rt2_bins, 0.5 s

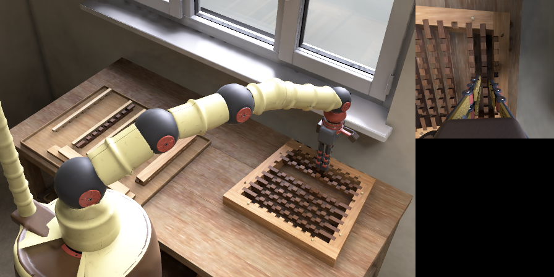R 793 -345 83, 0 0 -100, 100 -2 0, 20. Base. Camera -485 -761 1388, 59 43 -68, 58 -81 0

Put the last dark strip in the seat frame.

0 115 150 136 128 128 138 254 128 128 128
